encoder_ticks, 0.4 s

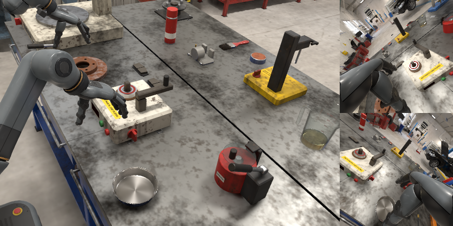R joints -5 74 38 130 80 -94 28, 446 -405 307, 0 0 -100, 100 2 0, 96, tips 17 -13 122, 29 106 123, 6 107 125, -18 107 121. L joints 95 55 -63 124 74 -95 88, 508 3 327, 0 0 -100, -100 0 0, 96, tips 17 13 122, 29 -106 123, 6 -107 125, -18 -107 121. Torso joints 680. Camera 205 -1076 891, 45 63 -63, 84 -53 8
1996,2892,2485,3530,2956,979,2364,96,17,-13,122,29,106,123,6,107,125,-18,107,121,3128,2678,1333,3460,2889,973,3047,96,17,13,122,29,-106,123,6,-107,125,-18,-107,121,680

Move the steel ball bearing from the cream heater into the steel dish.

2141,3017,2235,3518,2974,1127,2433,96,17,-13,122,29,106,124,6,107,125,-18,107,121,3128,2678,1333,3460,2889,972,3047,96,17,13,122,29,-106,123,6,-107,125,-18,-107,121,680
